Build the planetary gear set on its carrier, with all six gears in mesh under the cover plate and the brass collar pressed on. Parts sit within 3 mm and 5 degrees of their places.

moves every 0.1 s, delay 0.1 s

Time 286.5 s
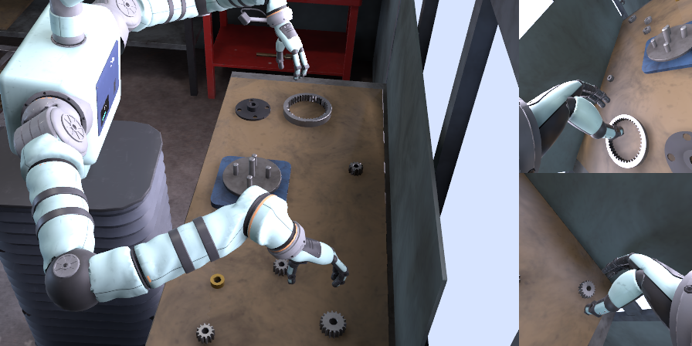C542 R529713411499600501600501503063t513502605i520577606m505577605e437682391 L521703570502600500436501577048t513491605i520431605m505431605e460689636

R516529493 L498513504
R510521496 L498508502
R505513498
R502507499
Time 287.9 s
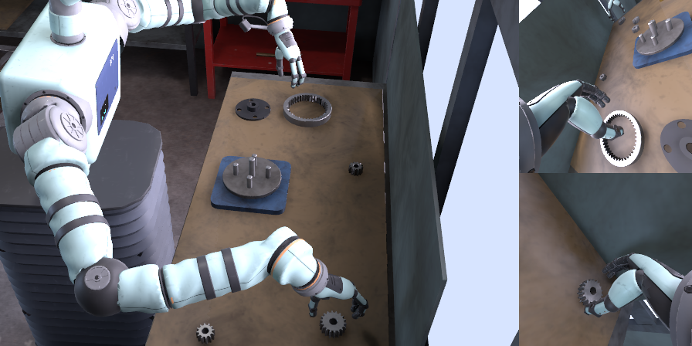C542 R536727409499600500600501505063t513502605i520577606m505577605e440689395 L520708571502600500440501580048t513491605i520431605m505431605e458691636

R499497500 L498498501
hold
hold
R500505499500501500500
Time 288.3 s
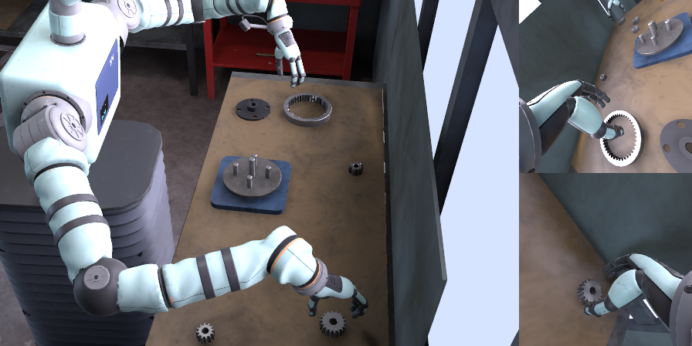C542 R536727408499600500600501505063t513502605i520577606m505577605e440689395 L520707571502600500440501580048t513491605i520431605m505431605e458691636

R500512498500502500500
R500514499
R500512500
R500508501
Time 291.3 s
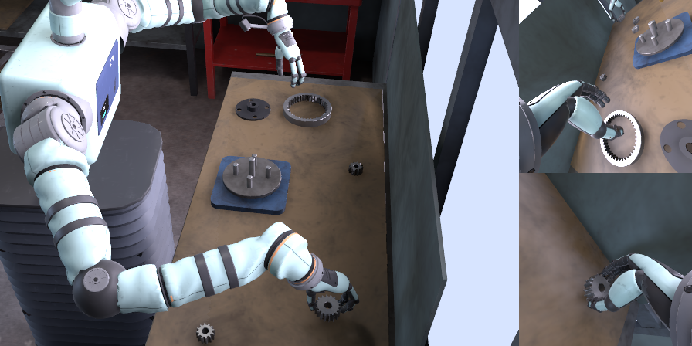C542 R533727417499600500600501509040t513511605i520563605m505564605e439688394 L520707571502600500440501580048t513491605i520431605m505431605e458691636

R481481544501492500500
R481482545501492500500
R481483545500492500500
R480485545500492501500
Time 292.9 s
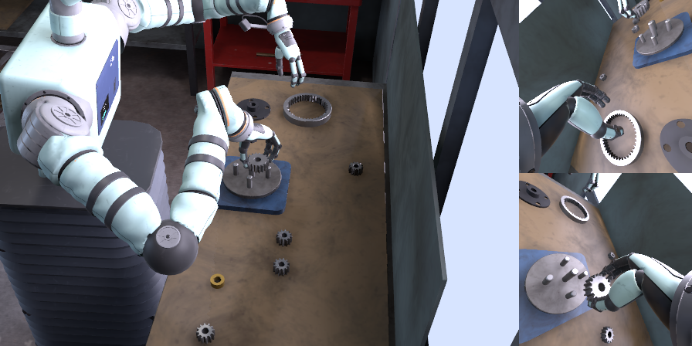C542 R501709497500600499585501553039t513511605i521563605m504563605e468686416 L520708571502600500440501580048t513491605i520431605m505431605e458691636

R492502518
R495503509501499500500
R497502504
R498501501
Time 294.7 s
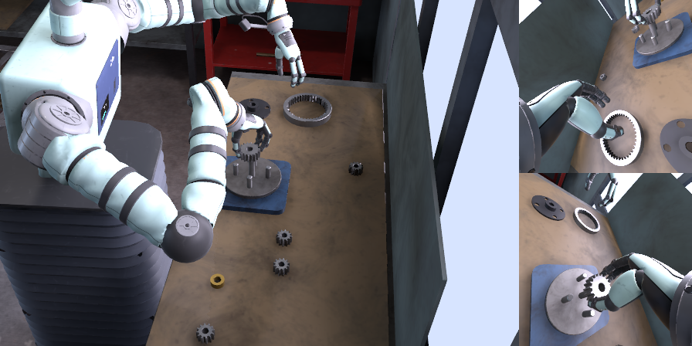C542 R498711504500600500583500556039t513511605i520563605m504563605e470689421 L520707571502600500440501580048t513491605i520431605m505431605e458691636

R502502498
R501502499
R499502499500500500500
R498502499
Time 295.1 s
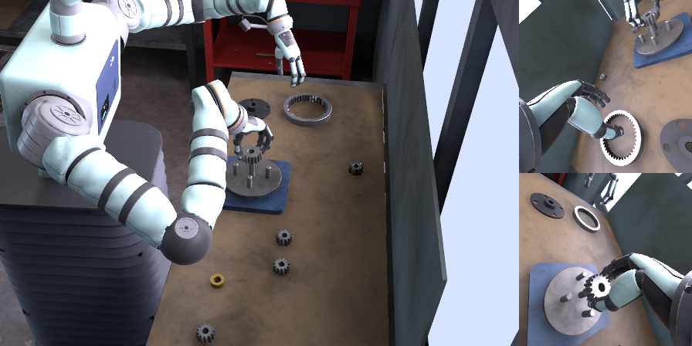C542 R499713504500600500583501556039t513511605i520563605m504563605e470690421 L520708571502600500440501580048t513491605i520431605m505431605e458691636

R499503500
R499504500
R498505499
R498502499
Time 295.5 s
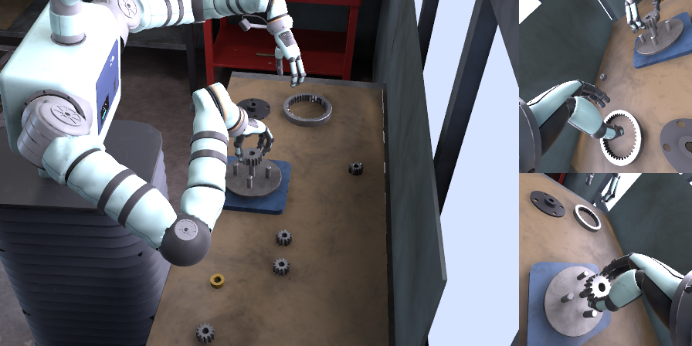C542 R499715504499600500583501556039t513512605i520563605m504563605e469692421 L520708571502600500440501580048t513491605i520431605m505431605e458691636

hold
hold
hold
hold
R498502499
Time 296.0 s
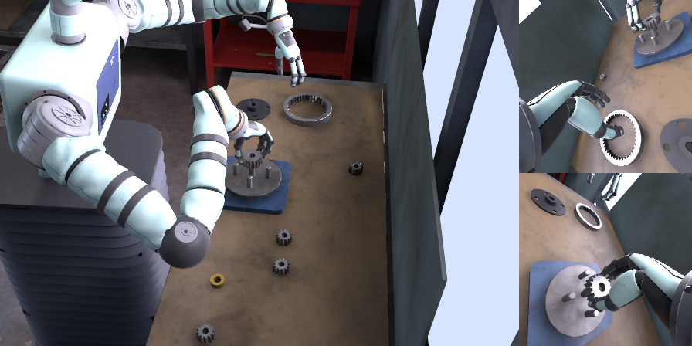C542 R499716504500600500583501556039t513512605i520563605m504563605e469692421 L520708571502600500440501580048t513491605i520431605m505431605e458691636

R498506499m502491497
R498511499
R498514499
R498514499
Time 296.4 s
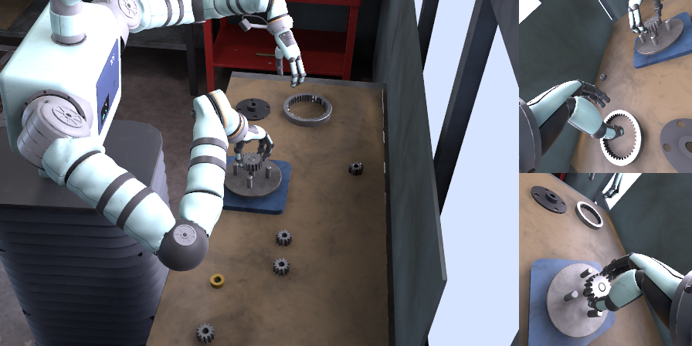C542 R499720504500600500583501556039t513512605i521563605m504563605e467696421 L520708571502600500440501580048t513491605i520431605m505431605e458691636

R498513499
R498510499
R498506499
hold
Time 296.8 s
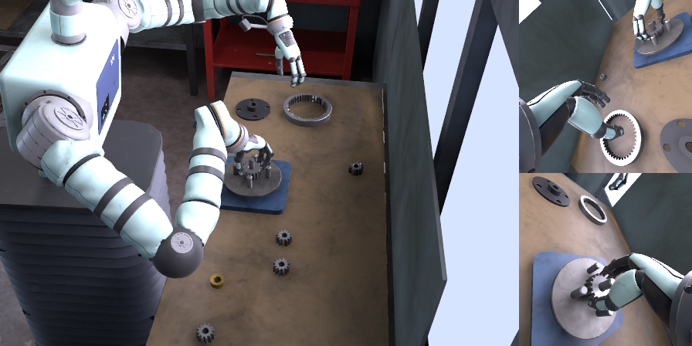C542 R499726504500600500583501556039t513512605i521563605m504563605e465700421 L520708571502600500440501580048t513491605i520431605m505431605e458691636

R498500499t501511498i498493499m501493498
Rt500504500i499498500m501498500
Rt500499500i500501500m500501500
Rt500499500i500501500m500501500
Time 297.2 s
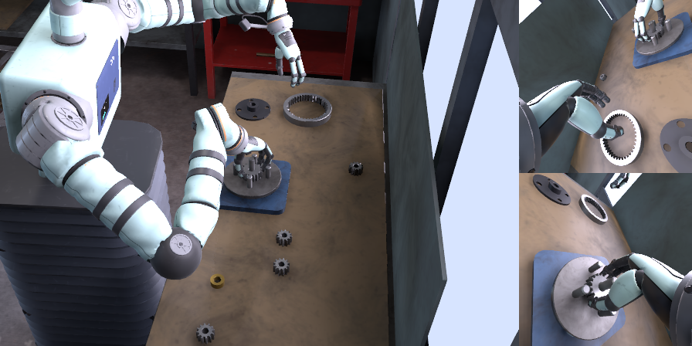C542 R499726504500600500583501556042t512511605i521565606m504566606e465700420 L520708571502600500440501580048t513491605i520431605m505431605e458691636

Rt500498500i500501500m500501500
Rt500498500i499502500m500502500
Rt500494500i499506500m500506500
Ri499509500m501509500
Ri499508500
Rt500499500i499503500m501503500
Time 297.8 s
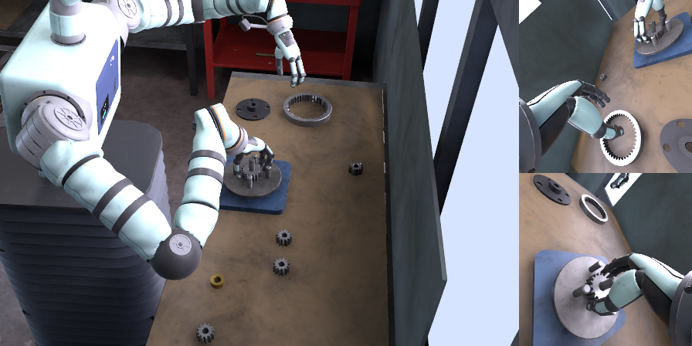C542 R499726504499600500583501556055t512505605i520573606m504573606e465700420 L520708571502600500440501580048t513491605i520431605m505431605e458691636

Rm501500500
Ri500498500
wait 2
R499491499
R499482499t500502500i500499500m500497500
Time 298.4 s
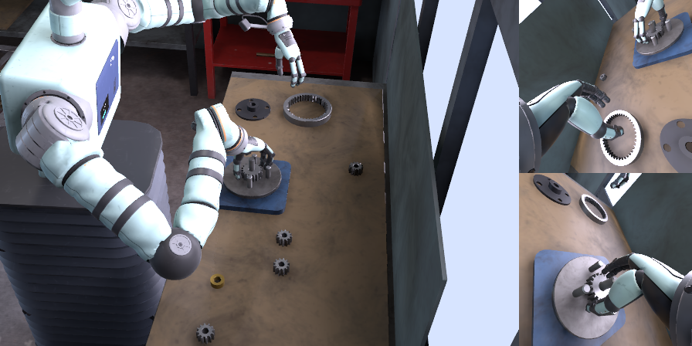C542 R499726504499600500583501556056t512505605i520573606m505574606e465699420 L520708571502600500440501580048t513491605i520431605m505431605e458691636

R500473498500501500500t500504500i500496500m500495500
R502468493500503500500
R506474477500507500500i500499500m500498500e498481485
R509483459500511500500t501508500i500497500m500496499e484487472
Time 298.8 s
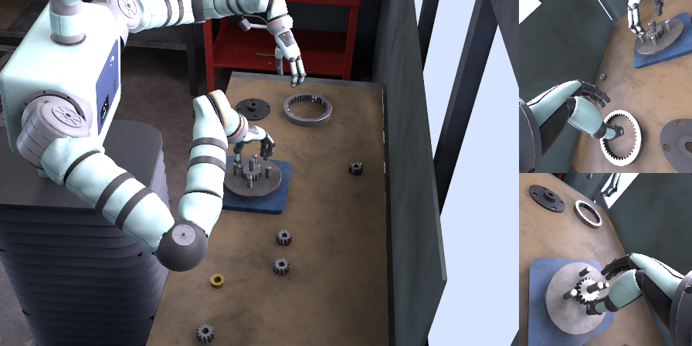C542 R500715501500600500585500553049t513508605i520570606m505570606e467690417 L520708572502600499440501580048t513491605i520431605m505431605e458691636

R509493450500513500500t500501500i500500499m500499500e476491467
R509499449500513500500m500501500e472493468
R510503448500513500500i500501500m500502500e470495471
R511505449499513500500e469495474
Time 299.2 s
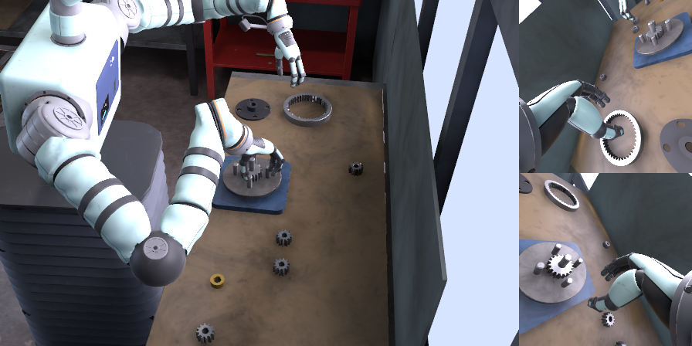C542 R504712480499600501593500536046t513510605i520569605m505569606e455687403 L520707571502600500440501580048t513491605i520431605m505431605e458691636

R512507450499514500500
R512509452500514500500
R512514453500513500500
R512516454499513500500
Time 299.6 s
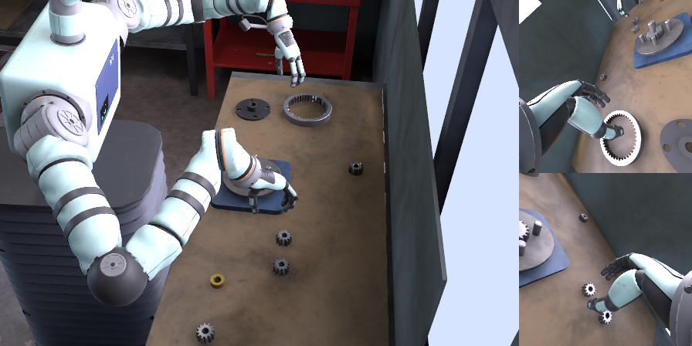C542 R510717458499600501599501516048t513509605i520570605m505570605e442685394 L520707571502600499440501580048t513491605i520431605m505431605e458691636

R509516462499511499500
R505515473499508499500
R501512484499505500500
R499509492
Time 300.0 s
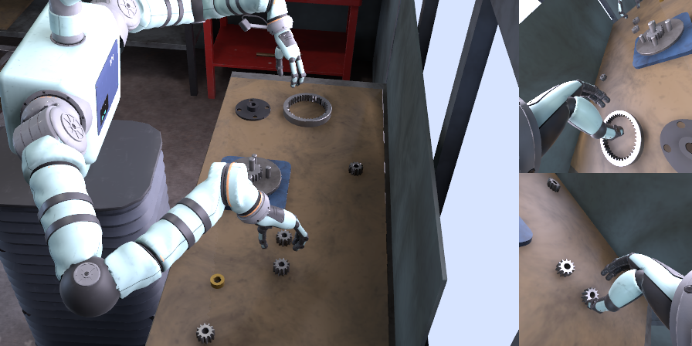C542 R513724443499600500600501501048t513509605i520570605m505570605e436685391 L520707571502600500440501580048t513491605i520431605m505431605e458691636

R499505497500501499500
R499502500
R499500501500500500500
hold
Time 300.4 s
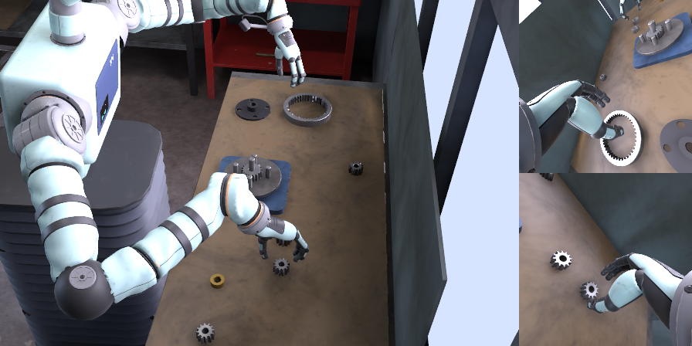C542 R513727441500600500600500500048t513509605i520570605m505570605e435686391 L520707571502600500440501580048t513491605i520431605m505431605e458691636

R499499501
hold
hold
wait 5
R500505501500503500500
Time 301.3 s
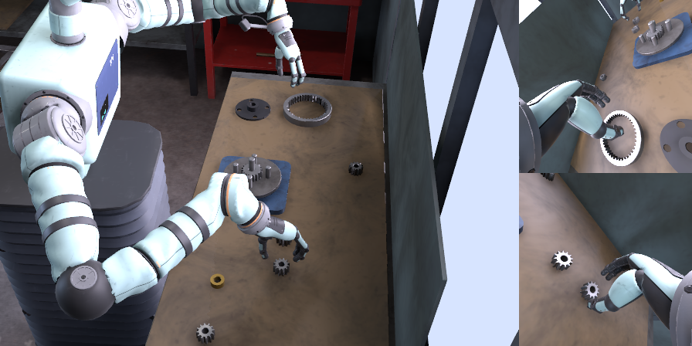C542 R513727442499600500600501500048t513509605i520570605m505570605e435687391 L520707571502600500440501580048t513491605i520431605m505431605e458691636

R501512500500505500500
R500514500
R499512500
R499509500
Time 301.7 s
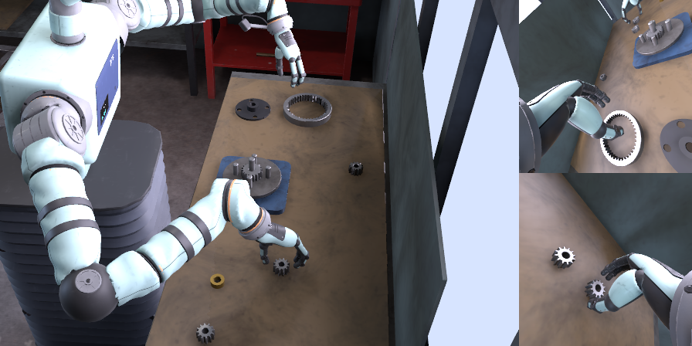C542 R514733442499600500600501496048t513509605i520570605m505570605e435690393 L520707571502600500440501580048t513491605i520431605m505431605e458691636

R498505500
hold
R499499500
Rt500503500i500497500m500497500
Rt500505500i500495500m500495500
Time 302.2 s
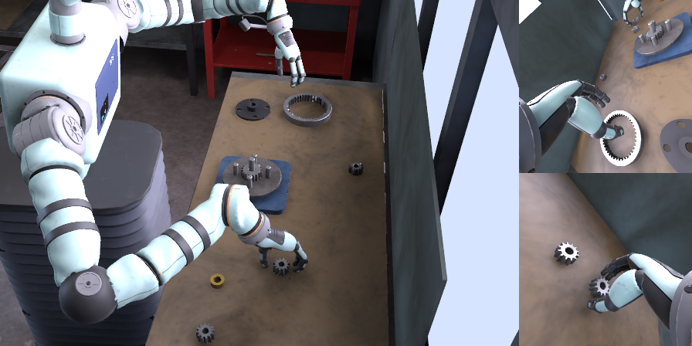C542 R513735442499600500600501496047t513510605i520569605m505569605e435691393 L520707571502600500440501580048t513491605i520431605m505431605e458691636

Ri500495500m500495500
Rt500504500i500495500m500495500
Rt500504500i500495500m500495500
Rt500504500i500495500m500495500
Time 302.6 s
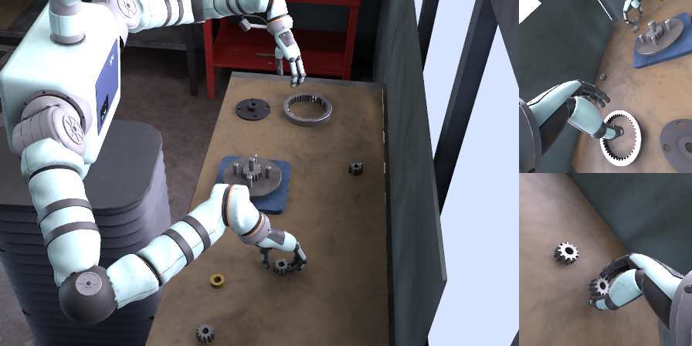C542 R513735442499600500600501496035t513515605i520563605m505563605e435691393 L520707571502600500440501580048t513491605i520431605m505431605e458691636

Rt500504500i500495500m500495500
Rt500505500i500494500m500495500
Rt500502500i500494500m500497500
Rt500505499i500498499m500498499
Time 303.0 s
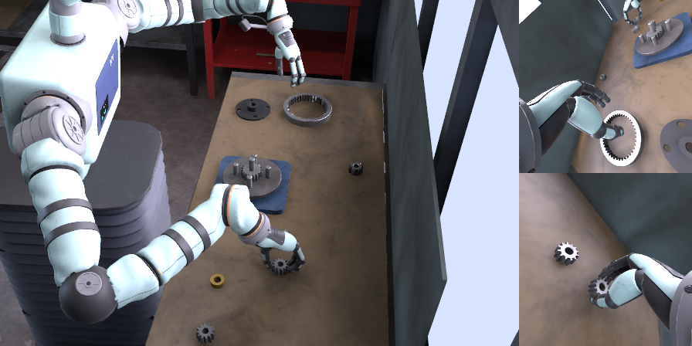C542 R513735442499600500600501496028t513517605i520558606m505559606e435691393 L520707571502600500440501580048t513491605i520431605m505431605e458691636

Rt501511497i499497498m500496498
Rt501516496i499495498m500494498
Rt501514497
Ri499493499m500493498
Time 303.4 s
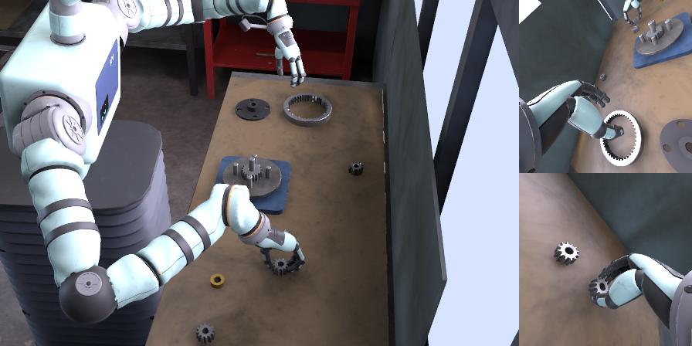C542 R513735442499600500600501496026t513520604i520558605m505559605e435691393 L520707571502600500440501580048t513491605i520431605m505431605e458691636

hold
hold
hold
R499491503t500509498i499497499m500494498
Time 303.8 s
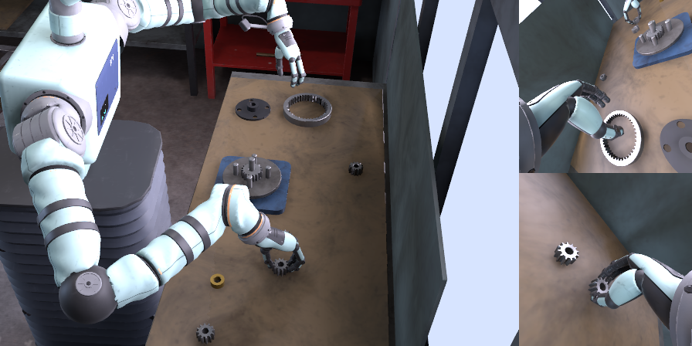C542 R513735442499600500600501496025t513520604i520557605m505559605e435691393 L520707571502600500440501580048t513491605i520431605m505431605e458691636

R498484506
R496479515500501500500
R494476525t500509498
R492477535
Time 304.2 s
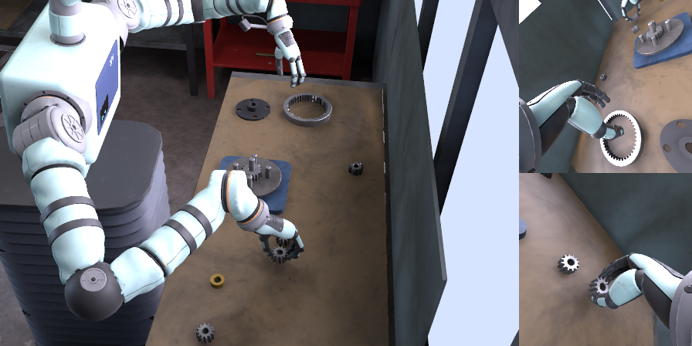C542 R512727448499600500600501495026t513520604i520557605m505559605e439689394 L520707571502600500440501580048t513491605i520431605m505431605e458691636

R491478542t500511498i500495499m500493498
R491478545500501500500t500512497
R491478545t500513497m500492497
R490479546i499495499
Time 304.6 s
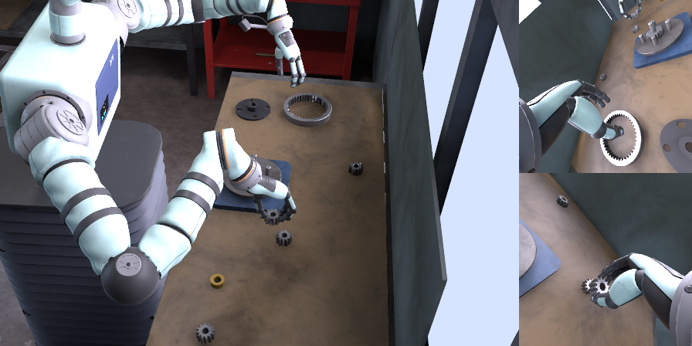C542 R509718467500600500600500494025t513520604i521557605m505559605e454688403 L520707571502600500440501580048t513491605i520431605m505431605e458691636

R490481546500501500500
R490484545
R489486546e534488538
R489487546e532485541
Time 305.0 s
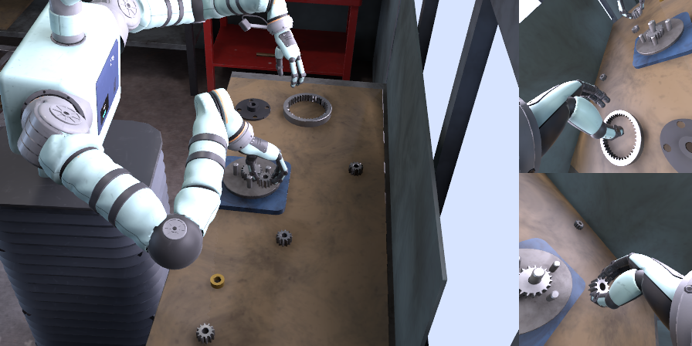C542 R505711488500600500600500493025t513520604i520556605m505559605e470683418 L520708571502600500440501580048t513491605i520431605m505431605e458691636

R490488546501501501500e529481543
R490491547e524482545
R490496544500501500500e518487544
R492506531e510500532
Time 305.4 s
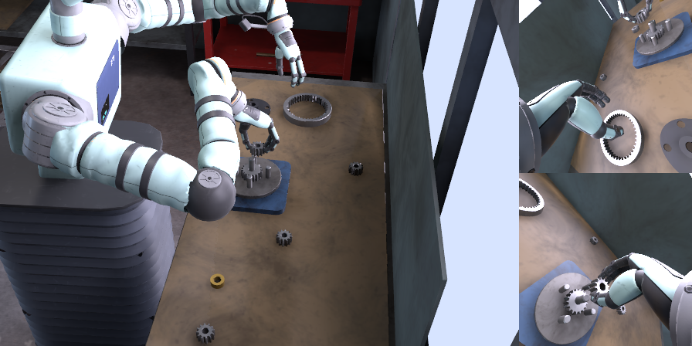C542 R501709509499600499600501491025t513520604i520556605m505559605e482674438 L520707572502600500440501580048t513491605i520431605m505431605e458691636

R494515517501500500500
R496516506
R498511500
R498506499
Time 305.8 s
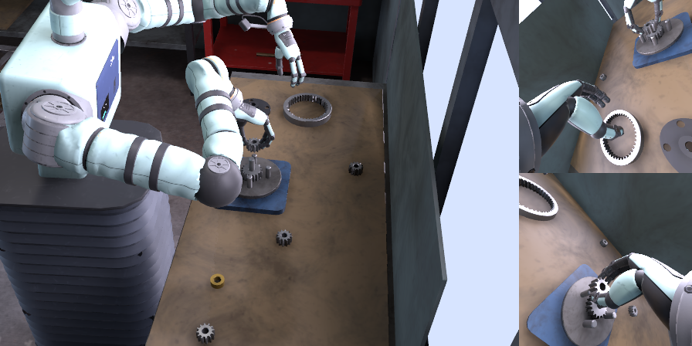C542 R500715513499600500600501491025t513520604i520556605m505559605e482679442 L520708571502600500440501580048t513491605i520431605m505431605e458691636

R498503500
hold
hold
hold
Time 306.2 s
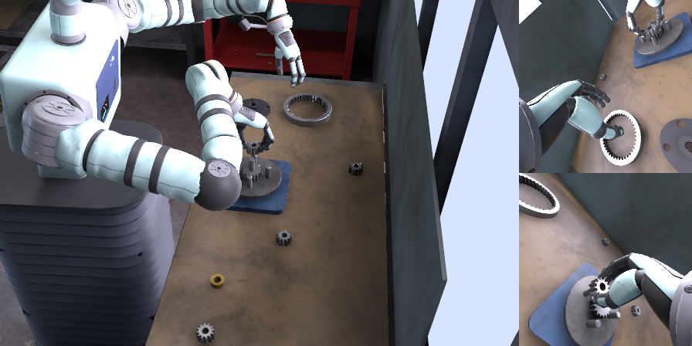C542 R499716514499600500600501491025t513520604i520556605m505559605e482680443 L520708572502600499440501580048t513491605i520431605m505431605e458691636

hold
hold
hold
R498498498
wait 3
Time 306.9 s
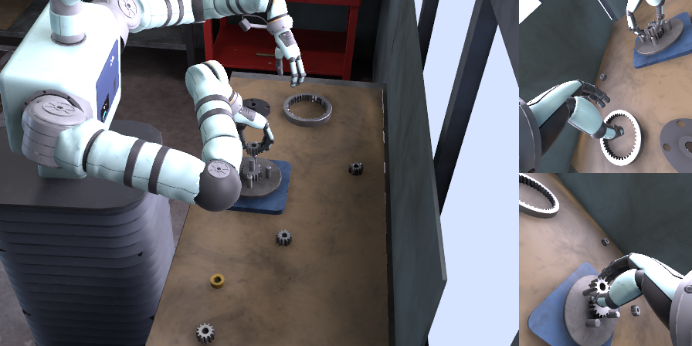C542 R499716513499600500600501491025t513520604i520556605m505559605e482680442 L520708571502600500440501580048t513491605i520431605m505431605e458691636

R499500499
R499501499
R499502499
R499503499
R499503499
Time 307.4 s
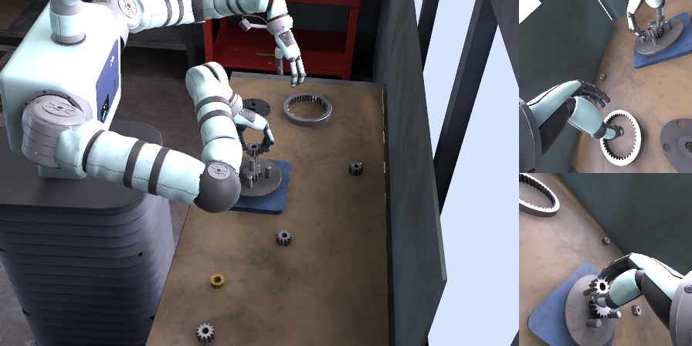C542 R499718513499600500600501491025t513520604i520556605m505559605e482681442 L520708572502600500440501580048t513491605i520431605m505431605e458691636

R498503499
R498503499
R498502499
R498502499
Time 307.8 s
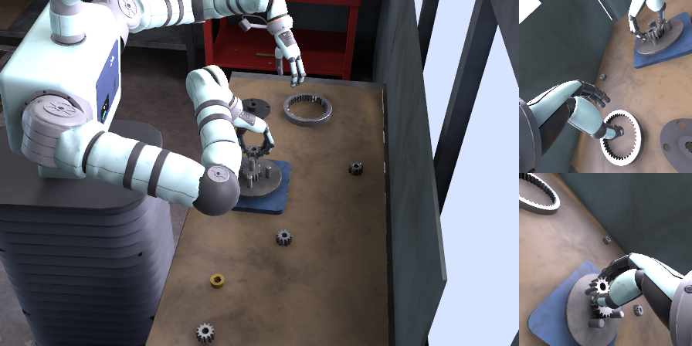C542 R500719513499600500600501491025t513520604i520556605m505559605e481683442 L520707572502600500440501580048t513491605i520431605m505431605e458691636

hold
hold
hold
hold
R498501499500501500500
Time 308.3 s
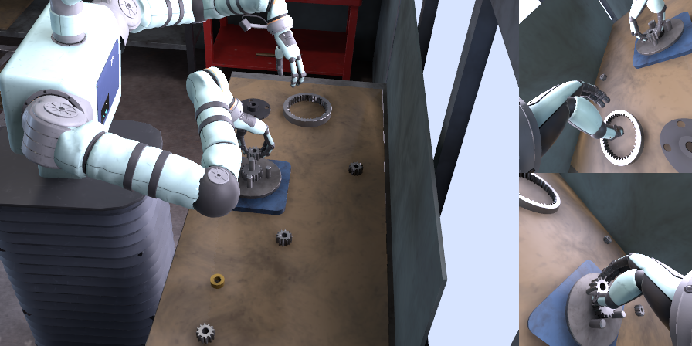C542 R500720513499600500600501491025t513520604i520556605m505559605e481683442 L520708572502600499440501580048t513491605i520431605m505431605e458691636

R498503499500502500500
R498504499500502500500
R498505499e498510501
R498506499
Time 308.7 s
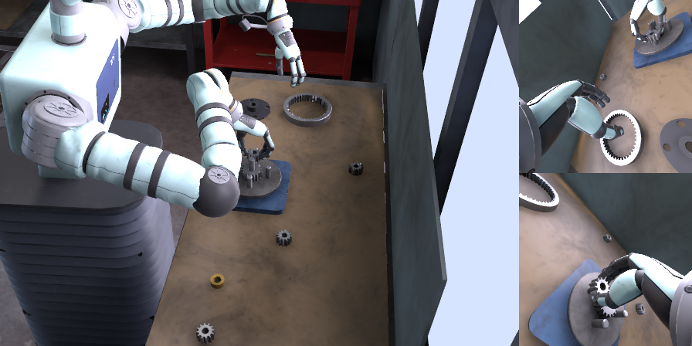C542 R500722513499600500599501489025t513520604i520556605m506559605e481685442 L520708572502600499440501580048t513491605i520431605m505431605e458691636

R498507499
R498507499
R498506499
R498504499
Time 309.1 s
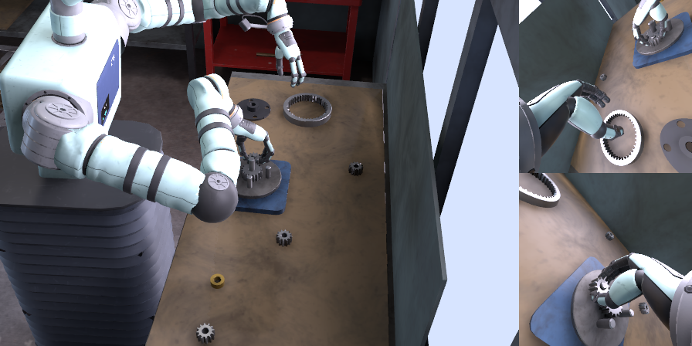C542 R500726513499600500599501489025t513520604i520557605m506559605e480688442 L520708572502600500440501580048t513491605i520431605m505431605e458691636

R498502499t500509498i499496499m500494498
Rt500503500i500499500m500498500
Rt500499500i500501500m500501500
Rt500498500i500501500m500501500
Rt500498500i500502500m500501500
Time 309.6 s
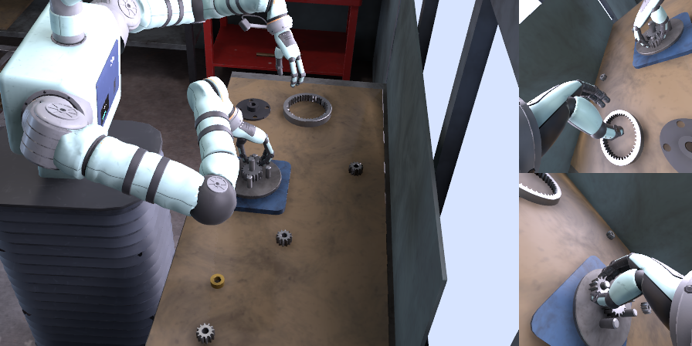C542 R499727513499600500599501489027t513519605i521558605m505561605e480689442 L520708572502600500440501580048t513491605i520431605m505431605e458691636

Rt500498500i500502500m500502500
Rt500495500i500507500m500505500
Rt500495500i499508500m500506500
Ri499506500m500503500
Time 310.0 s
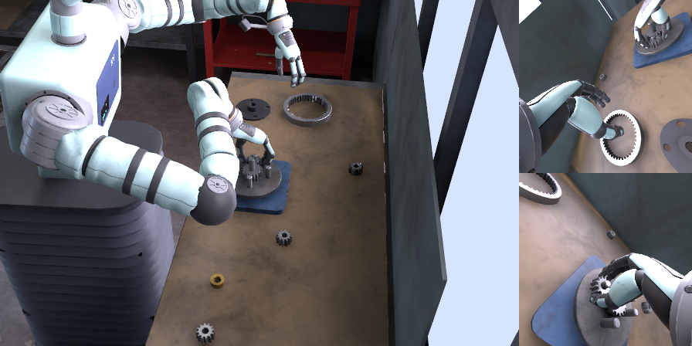C542 R499727513499600500599501489035t513516604i521563605m506564605e480689442 L520708571502600500440501580048t513491605i520431605m505431605e458691636

Ri499502500
hold
Ri500499500
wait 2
R499493499
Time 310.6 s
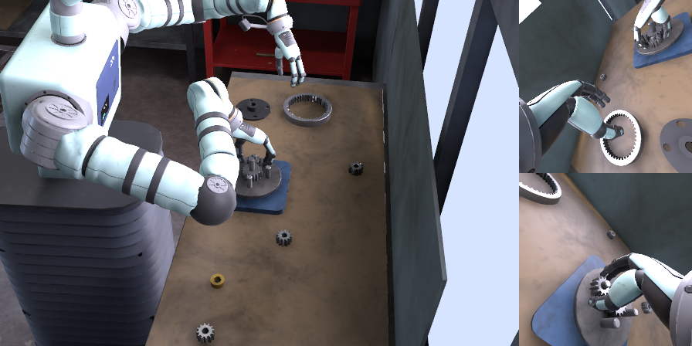C542 R499727513499600500599501489040t513513604i520566605m506566605e480689442 L520708571502600500440501580048t513491605i520431605m505431605e458691636

R498486499
R498478500
R499471500
R499469499
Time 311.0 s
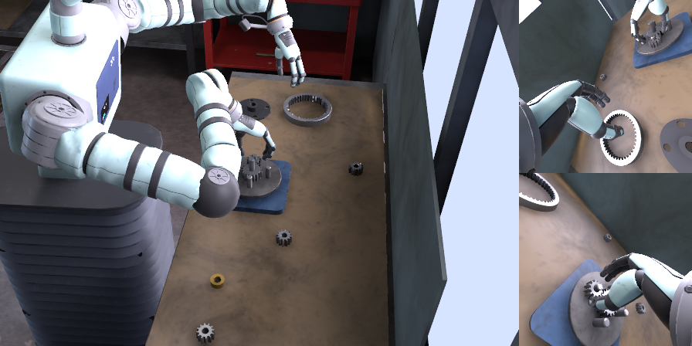C542 R499718513499600500599501489040t513513604i520566605m506566605e482681443 L520708571502600500440501580048t513491605i520431605m505431605e458691636

R499470499
R499475499e503474499
R499483499e501480499
R499491499e500490499
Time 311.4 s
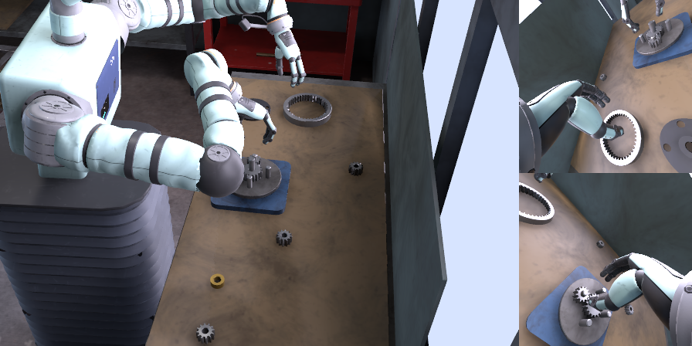C542 R499708513499600500599501489040t513513604i520566605m506566605e483669443 L520707572502600499440501580048t513491605i520431605m505431605e458691636

hold
R499498499
hold
R499498499e500497499 L499497499
R498492499e498467499 L499492499e500481505
